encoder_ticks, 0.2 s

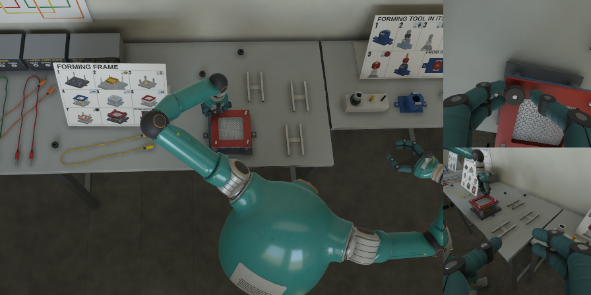R joints 48 60 25 118 -63 91 -109, 399 -217 322, 23 86 -45, 97 -24 4, 40, tips 0 -29 146, 12 28 146, -12 28 146. L joints 62 122 -54 125 -69 71 -28, 319 439 107, -3 -1 -100, 62 -79 -1, 32, tips 0 25 145, 12 -24 147, -12 -24 146. Torso joints 441. Base. Camera -351 137 1784, 31 12 -94, 47 -88 4
2597,2727,2332,3391,1326,3083,813,40,0,-29,146,12,28,146,-12,28,146,2756,3440,1434,3469,1263,2861,1724,32,0,25,145,12,-24,147,-12,-24,146,441,0,0,2048

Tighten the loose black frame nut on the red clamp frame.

2596,2726,2331,3391,1326,3083,812,40,0,-29,146,12,28,146,-12,28,146,2743,3447,1439,3464,1275,2848,2033,32,0,26,145,12,-24,147,-12,-24,146,441,0,0,2048
